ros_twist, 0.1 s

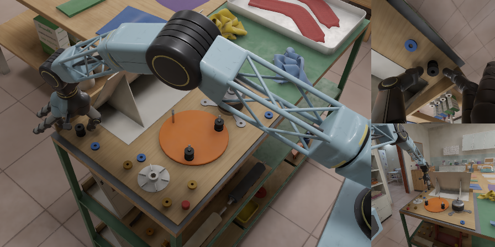R 951 0 49, 9 -9 -99, 87 50 3, 46, tips 0 -35 175, 30 123 158, 0 33 178, -30 125 157. Camera 212 578 1102, 33 -55 -77, -86 -51 0

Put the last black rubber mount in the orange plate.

twist: {linear: {x: 0.000, y: 0.000, z: 0.000}, angular: {x: 0.00, y: 0.00, z: 0.00}}
gripper: {position: 0.043}
thumb: {thumb_x: 0.000, thumb_y: 0.022, thumb_z: -0.001}
index: {index_x: 0.000, index_y: -0.014, index_z: 0.008}
middle: {middle_x: 0.000, middle_y: -0.026, middle_z: 0.001}
ring: {ring_x: 0.000, ring_y: 0.000, ring_z: 0.000}
